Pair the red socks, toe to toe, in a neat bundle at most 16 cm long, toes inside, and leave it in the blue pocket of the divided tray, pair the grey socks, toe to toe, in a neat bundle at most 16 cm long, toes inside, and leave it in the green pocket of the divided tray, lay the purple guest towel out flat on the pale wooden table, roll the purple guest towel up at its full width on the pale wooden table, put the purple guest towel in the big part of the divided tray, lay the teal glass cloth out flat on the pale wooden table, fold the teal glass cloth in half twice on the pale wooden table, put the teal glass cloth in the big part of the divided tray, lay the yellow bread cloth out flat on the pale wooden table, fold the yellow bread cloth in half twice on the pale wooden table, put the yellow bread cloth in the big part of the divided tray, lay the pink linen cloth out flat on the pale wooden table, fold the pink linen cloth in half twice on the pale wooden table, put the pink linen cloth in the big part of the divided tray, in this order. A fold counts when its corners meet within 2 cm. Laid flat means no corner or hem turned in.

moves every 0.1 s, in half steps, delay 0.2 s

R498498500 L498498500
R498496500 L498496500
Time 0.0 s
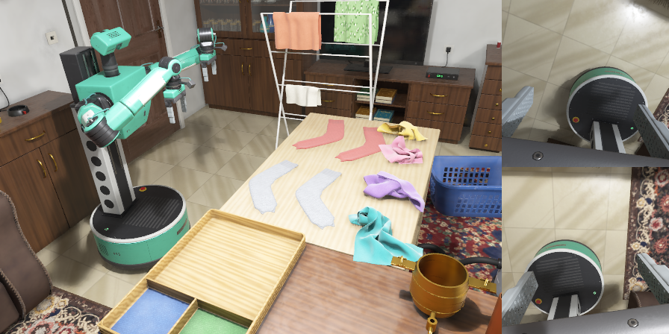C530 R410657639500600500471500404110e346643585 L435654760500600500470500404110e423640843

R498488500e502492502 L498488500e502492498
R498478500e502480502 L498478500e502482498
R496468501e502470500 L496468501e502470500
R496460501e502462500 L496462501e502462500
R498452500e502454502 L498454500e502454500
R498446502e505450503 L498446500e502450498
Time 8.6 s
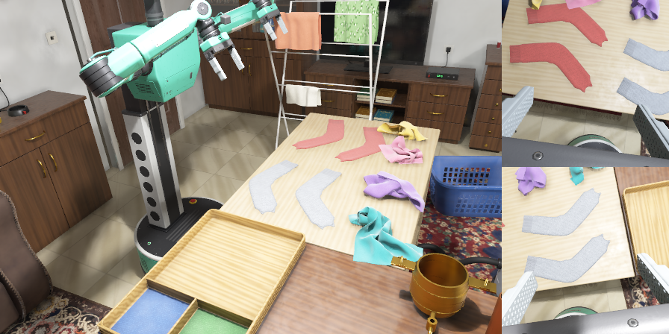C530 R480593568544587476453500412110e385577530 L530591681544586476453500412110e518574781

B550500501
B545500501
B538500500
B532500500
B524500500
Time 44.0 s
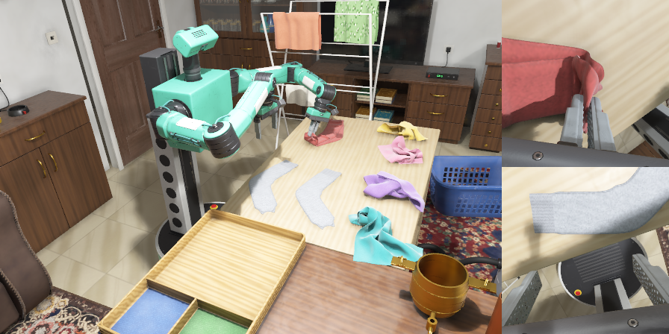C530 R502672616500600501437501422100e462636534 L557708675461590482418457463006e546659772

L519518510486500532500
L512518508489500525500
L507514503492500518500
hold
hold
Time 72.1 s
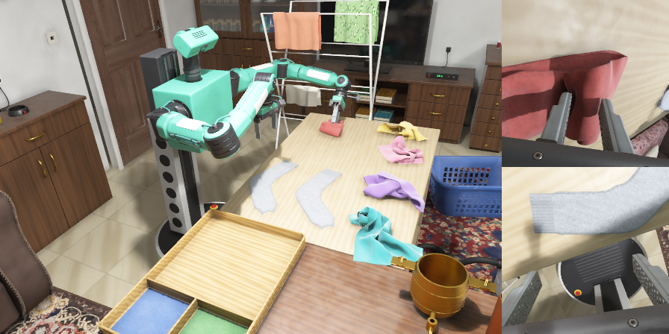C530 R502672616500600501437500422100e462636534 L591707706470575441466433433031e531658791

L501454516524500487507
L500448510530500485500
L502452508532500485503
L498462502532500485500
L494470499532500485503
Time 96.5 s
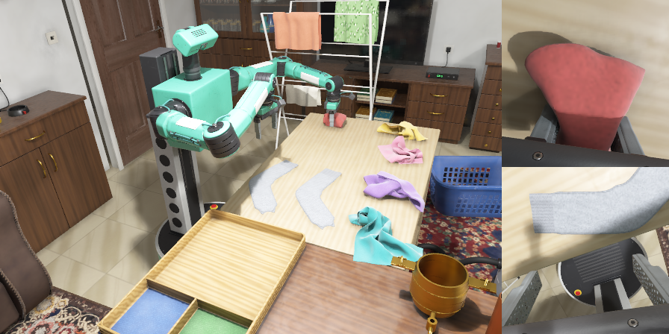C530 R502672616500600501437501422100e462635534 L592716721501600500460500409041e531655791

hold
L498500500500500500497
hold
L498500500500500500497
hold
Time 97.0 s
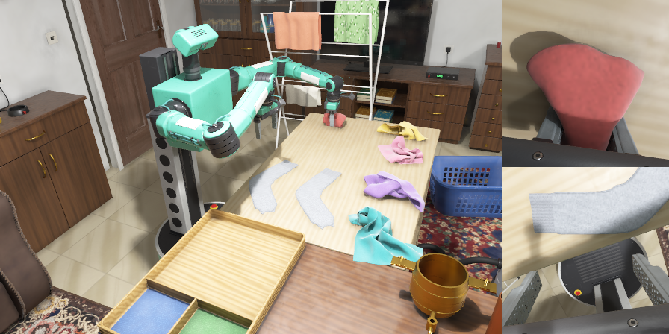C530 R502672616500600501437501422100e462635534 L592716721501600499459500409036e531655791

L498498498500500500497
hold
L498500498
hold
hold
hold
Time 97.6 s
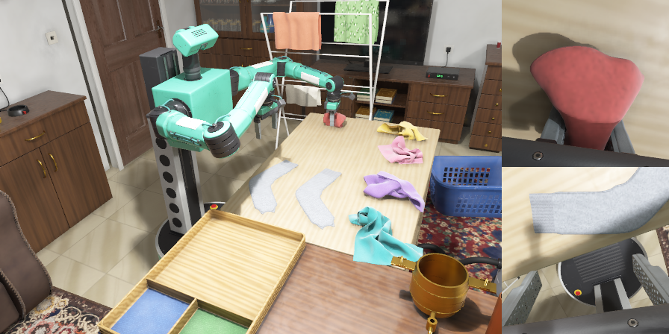C530 R502672616500600501437501422100e462635534 L592716721501600499460500409031e531655791

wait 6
L498490500
L498482500
L497468497500500500497
L495456495500500500496
L494448493
L492446493
L489442488500502500500
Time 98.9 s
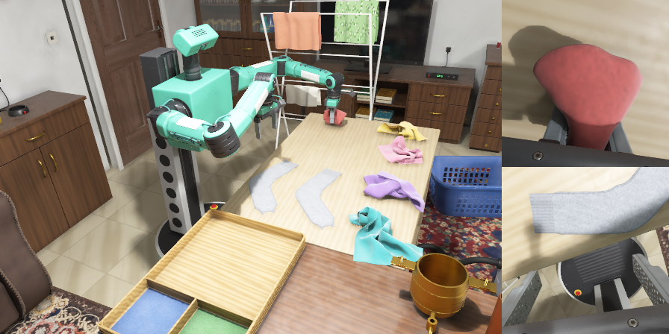C530 R502672616500600501437500422100e462635534 L592709720500600499460500409028e531654791

L482440483500506500500
L473438477500508500500
L465434469502506500500
L457430462502506500500
L456428458500508500497
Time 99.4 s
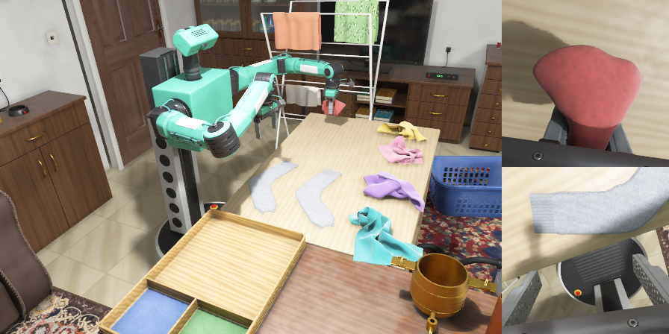C530 R502672616500600501437500422100e462635534 L588695716501600499456500410028e532651790

L460438464500506500496e514480481
L469454472500504502500
L482474483
hold
hold
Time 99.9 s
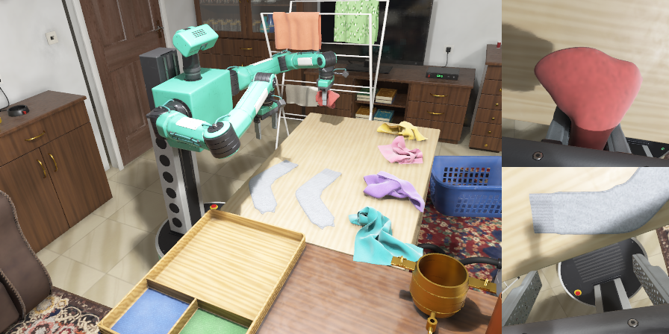C530 R502672616500600501437501422100e462635534 L579680708500600500452500412025e535647787

hold
hold
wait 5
B500499500
B500497500
B500495500
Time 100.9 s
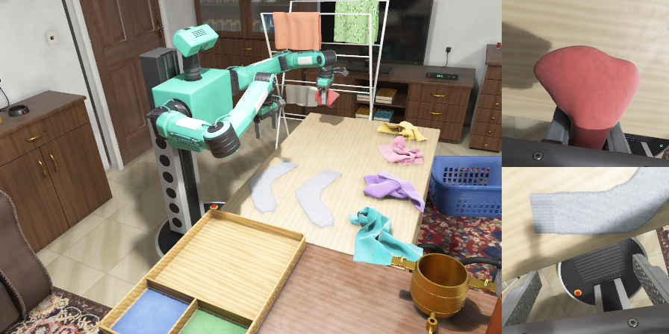C530 R502672616500600501437500422100e462635534 L578680708500600500452500412025e535647786

B500493500
B500492500
B500491500
B500490500
B500490500
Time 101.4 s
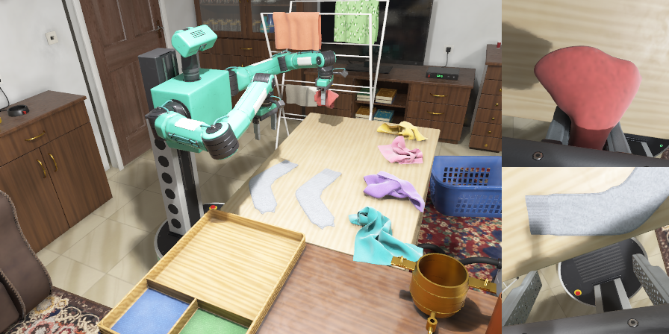C530 R500672613500600501437501422100e460636531 L577680705500600500452500412025e534647783

B500490500
B499489499
B499489499
B500490500
B500491500
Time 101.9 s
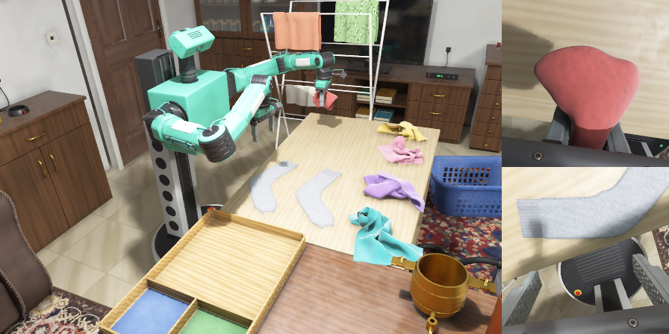C530 R498672608500600501437500422100e457636526 L574680700500600500452500413025e531647778

B500492500
B500493500
L496496499500500498500 B500495500
B500497500
hold
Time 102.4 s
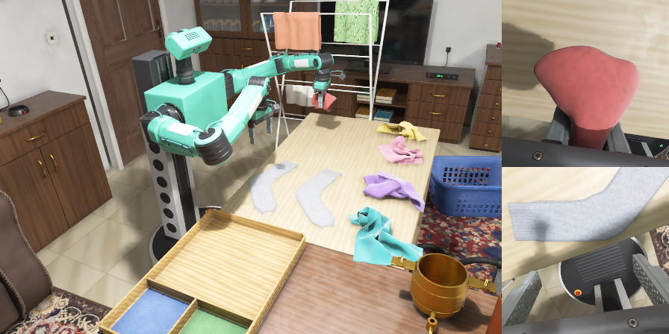C530 R495672604500600501437500422100e455635523 L572680696500600500452500412025e529647775

B500499500
B500498500
B500496500
B500495500
B500494500
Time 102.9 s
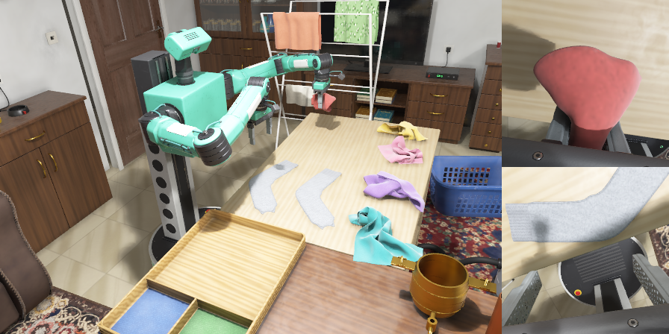C530 R495672604500600501437500422100e455635522 L572680695501600500452500412025e529647774

L498498500 B500493500
B500491500
B499490500
B499490500
B500490499
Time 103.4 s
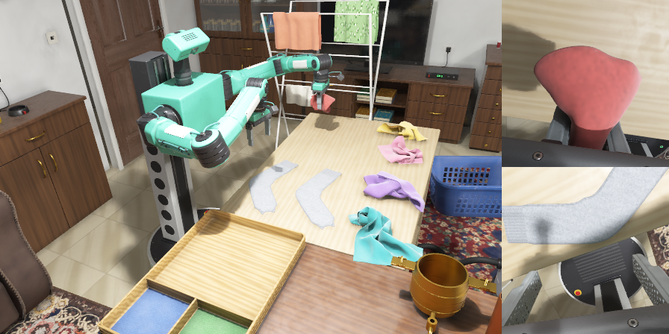C530 R493672600500600501437500422100e452636518 L570680692501600500452500413025e527647771

B500489499
B500489500
B500490500
B500490500
B500491500
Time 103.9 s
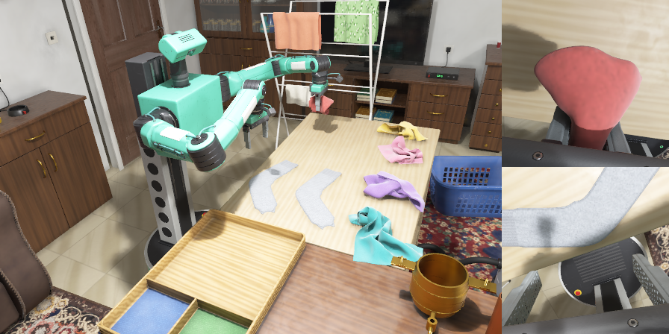C530 R490672595500600501437501422100e450636514 L567680687501600500452500413025e524647766

B500492500
B500494500
B500495500
B500496500
hold
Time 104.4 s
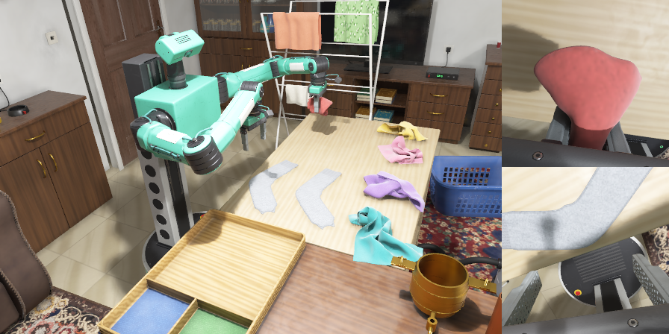C530 R488672592500600501437501422100e448635510 L565680683501600500451500413025e522647763

hold
B500499500
B500497500
B500495500
B500494500
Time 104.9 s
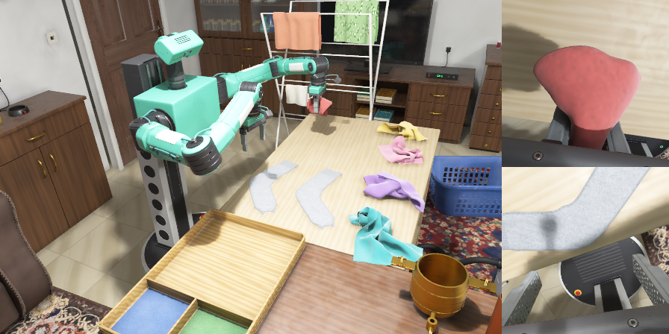C530 R488672591500600501437500422100e447635509 L565680683501600500451500413025e522647762

B499492500
B499491500
B500491500
B500490500
B500489499
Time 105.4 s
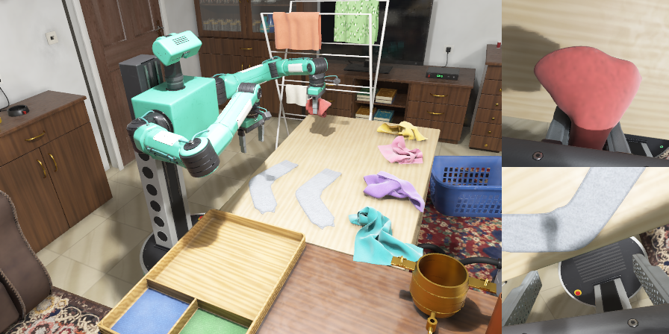C530 R486672588500600501437501422100e445636506 L563680679501600500451500413025e520647758

B500489499
B500490500
B500490500
B500490500
B500491500
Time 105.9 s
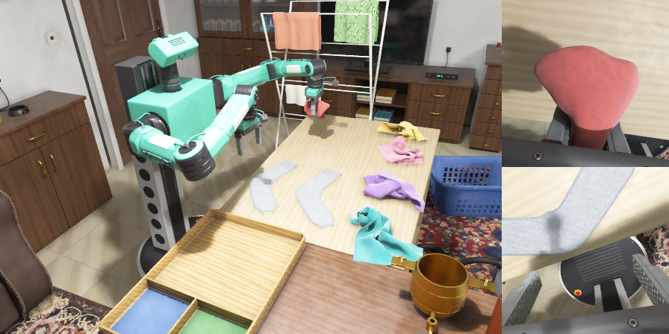C530 R483672583500600501437501423100e442636501 L560680674501600500451500413025e517647753

B500492500
B500493500
B500495500
B499497500
hold
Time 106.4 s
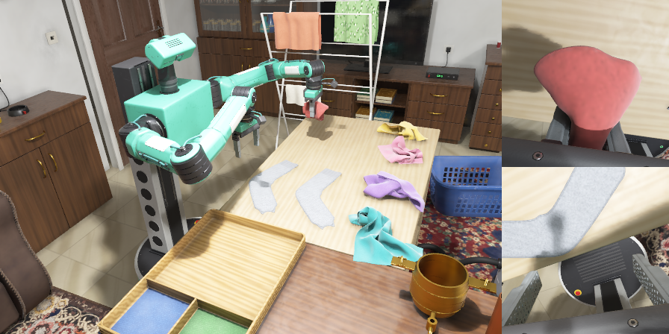C530 R481672579500600501437501423100e441635498 L558680671501600500451500413025e515647750

B500499500
B501498500
B500497500
B500495500
B500494500
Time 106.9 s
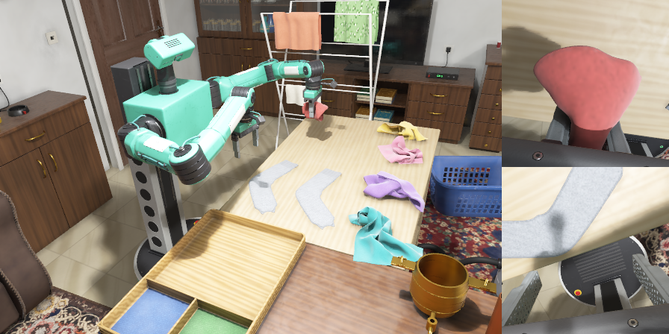C530 R481672578500600501437500423100e440635497 L558680670501600500451500413025e515647749

B500492500
B500492500
B500491500
B500490500
B499489499
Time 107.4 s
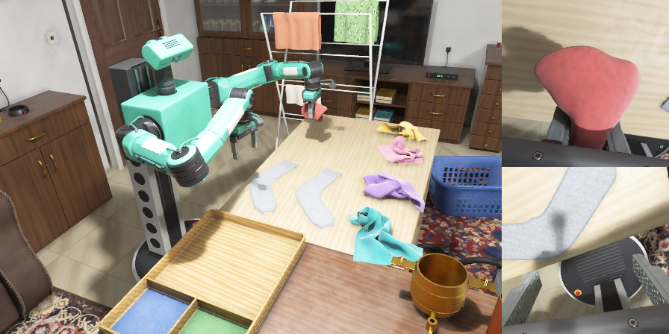C530 R479672575500600501437501423100e438635493 L556680667501600500451500413025e513647746

B499489499
B500489500
B500490500
B500490500
B500491500
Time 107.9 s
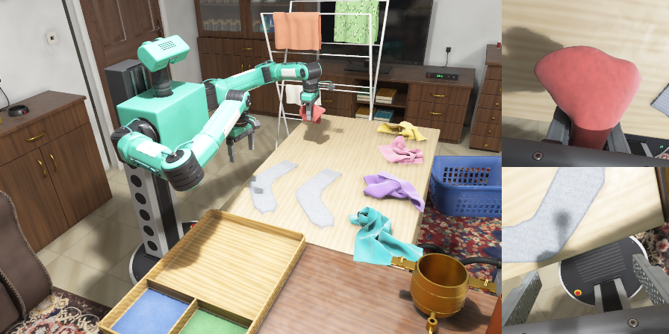C530 R476672570500600501437501423100e435635489 L553680662501600500451500413025e510647741

B500492500
B500494500
B500495500
B500496500
hold
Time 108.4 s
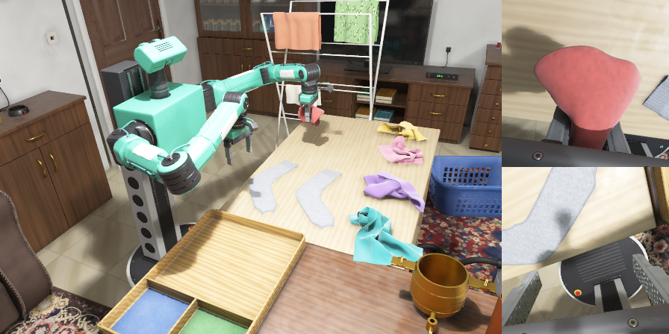C530 R474672567500600501437501423100e433635485 L551680658501600500451500413025e508647737

hold
B500499500
B500497500
B500495500
B500494500
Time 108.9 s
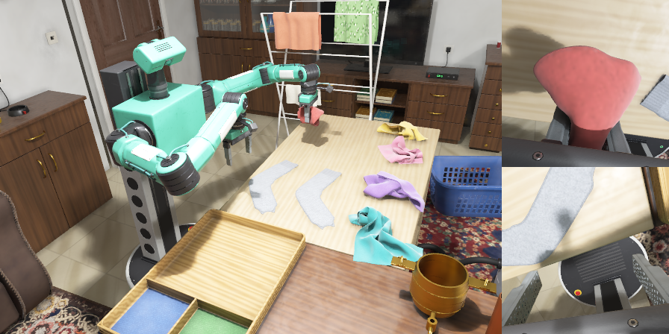C530 R474672566500600501437500423100e433635484 L551680657501600500451500413025e508647736

B500493500
B499491500
B499490500
B500490500
B500490499
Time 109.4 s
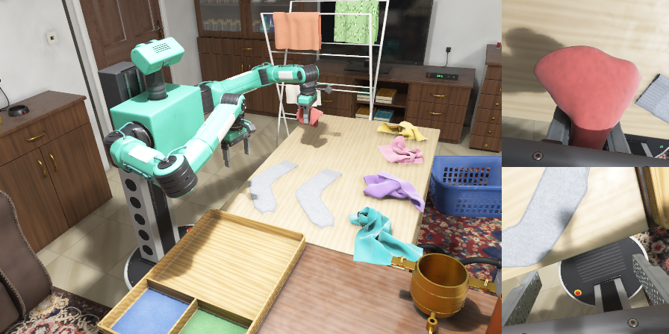C530 R472672563500600501437500423100e431636481 L549680654501600500451500413025e506647733

B500489499
B500489500
B500489500
B500490500
B500490499
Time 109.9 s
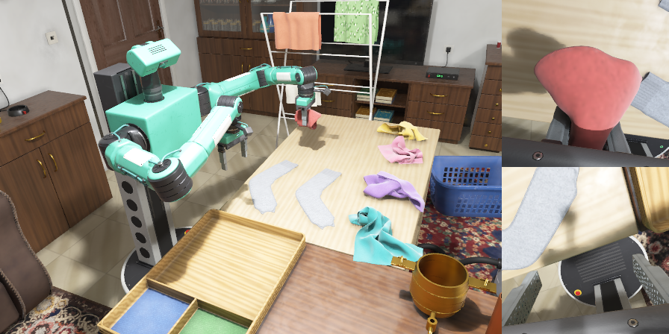C530 R469672558500600501437501423100e428636476 L546680649501600500451500413025e503647728

B500491499
B500491498
B500492499
B500494499
hold
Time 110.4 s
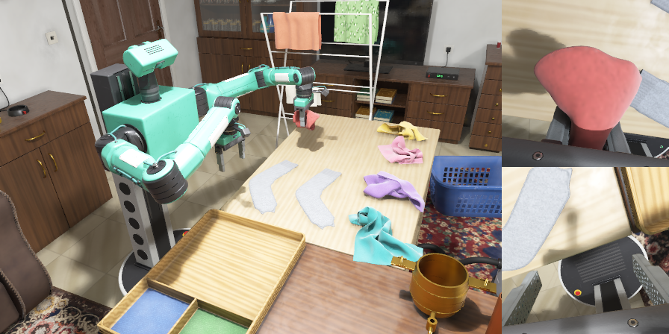C530 R467672555500600500437500423100e425636472 L544679646501600499451500413025e502647724

B500499500
B500499500
B500497500
B500496500
B500494501
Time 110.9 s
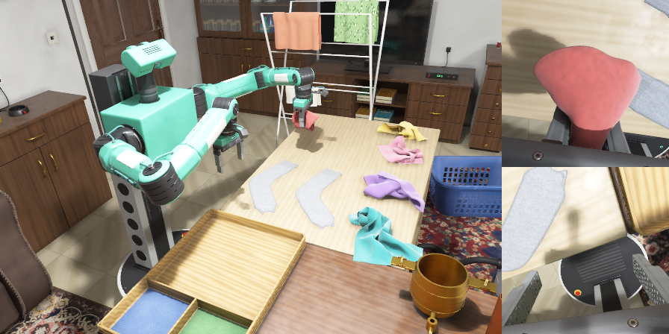C530 R466672553500600500436500423100e423636470 L543679645501600500451500413025e502647722

B500493501
B500492501
B500491501
B499490501
B499490501
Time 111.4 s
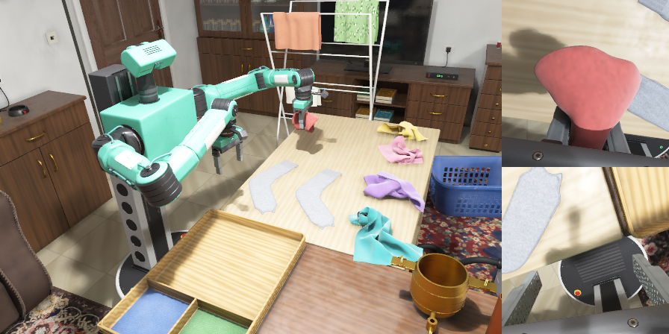C530 R465672550500600500436500423100e420637466 L542680641500600500451500413025e501647718

B500490500
B500490500
B500491499
B500491499
B500492499
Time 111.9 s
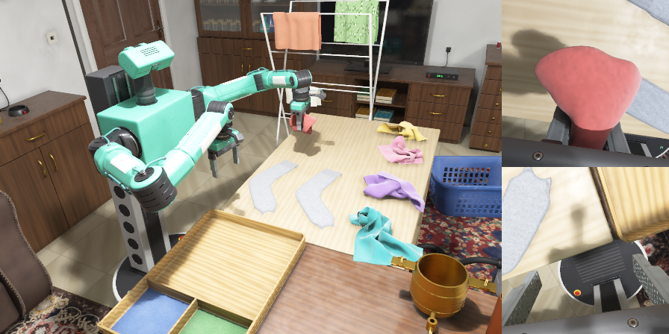C530 R462672545500600501436501423100e417637460 L539680636501600500451500413025e498647713

B499492500
B500494500
B500495500
B500496500
hold
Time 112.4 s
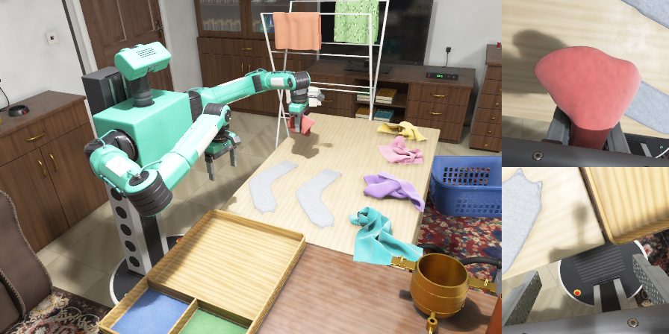C530 R459672541500600501436501423100e415637457 L537679633501600500451500413025e496647710

hold
B500499500
B500497500
B500495500
B500494500
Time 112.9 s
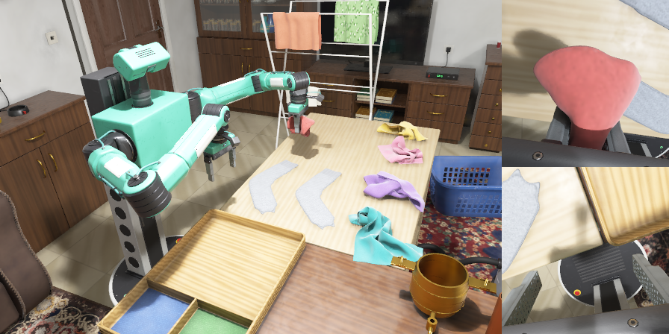C530 R459672541500600500436500423100e414637456 L537680632501600500451500413025e496647709

B500493500
B500492500
B500491500
B500490500
B500489500
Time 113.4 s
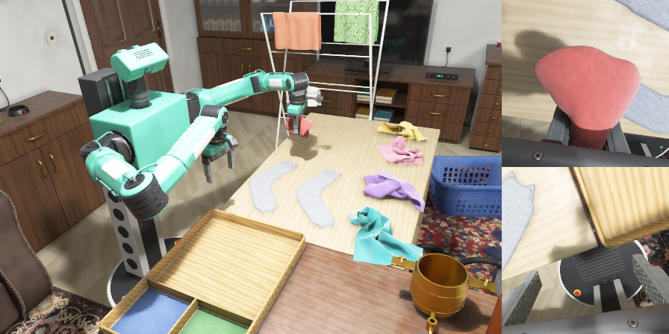C530 R457672538500600501436500423100e412637453 L535680629501600500451500413025e494647705

B499489499
B499489499
B500490500
B500490500
B500491500
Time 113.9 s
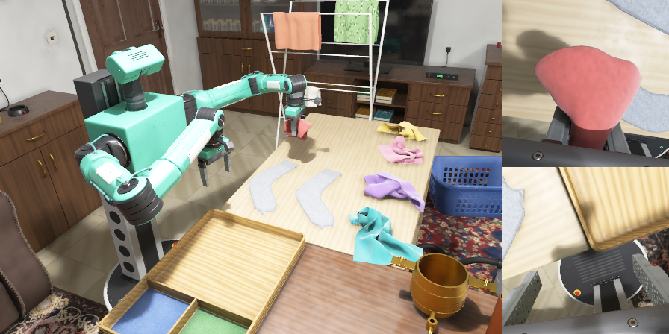C530 R454672533500600501436500423100e409637448 L532679624501600500451500413025e491647701

B500492500
B500493500
B500494500
hold
B500498500
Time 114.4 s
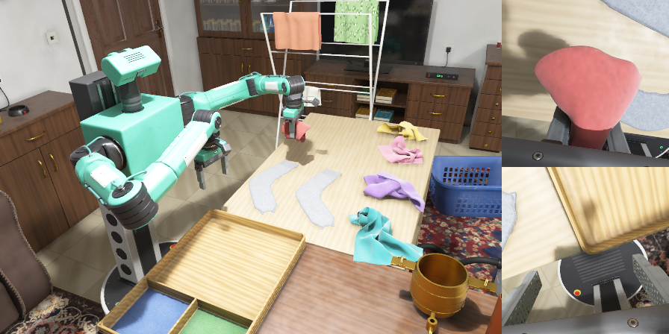C530 R452672529500600501436500423100e407637444 L530680620501600500451500413025e489647697

B500497500
B500491500
B499480499
L494498493 B499467499
B499455499
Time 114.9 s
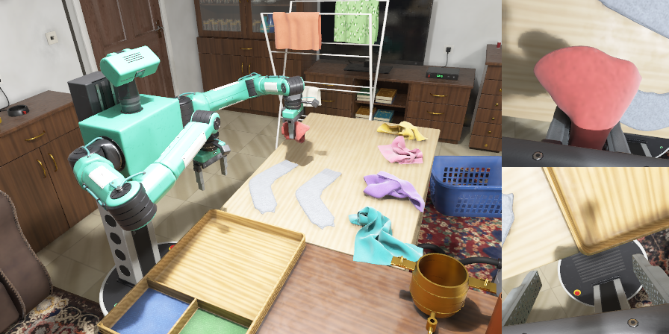C530 R451672527500600500436500423100e405637441 L529680618501600499451500413025e487647693

B499446499
B499439499
B499435500
B499433499
B499432499
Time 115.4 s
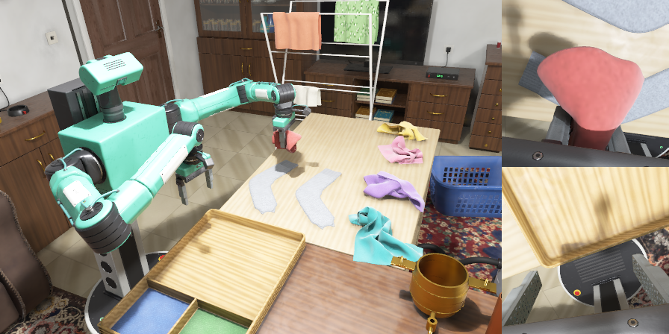C530 R437672503500600501436501423100e390637416 L515679594501600500450500413025e474647669

B499436499
B499440499
B498446496
B500456500
B500471500
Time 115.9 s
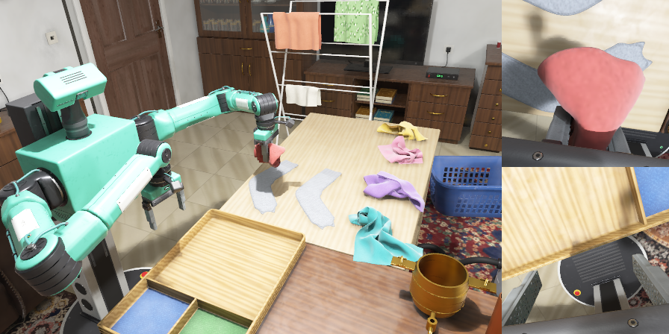C530 R419671473501600501436502424100e376637391 L498678563501600501450501413025e457647642

B500485501
hold
hold
hold
hold
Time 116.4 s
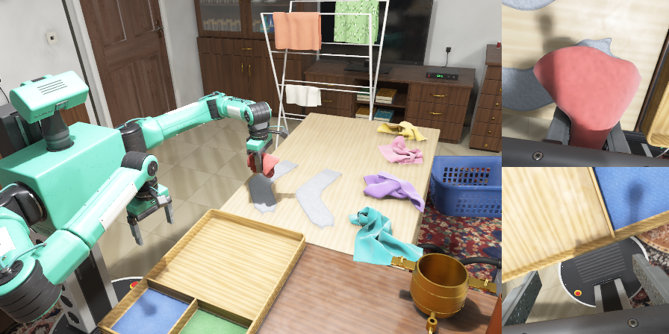C530 R415672465500600501436501423100e374636385 L493679556501600500450500413025e452648636

hold
hold
hold
hold
R485500479e476490485 L486502483
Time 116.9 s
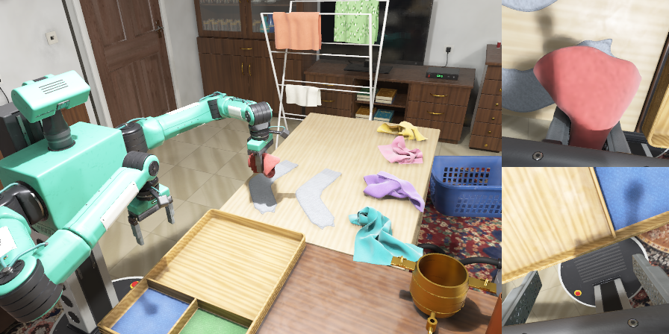C530 R415672465500600501436501423100e374636385 L494680556501600500450500413025e452648636

R474500454500498500500e446474467 L473502461
R459500423500496500500e418482450 L455498432500502500500
R451500404500496500500e399502440 L445496414
R449500394500496500500e392516443 L440498409500502500500
R451498396500494500500e391518452 L438500411500502500500
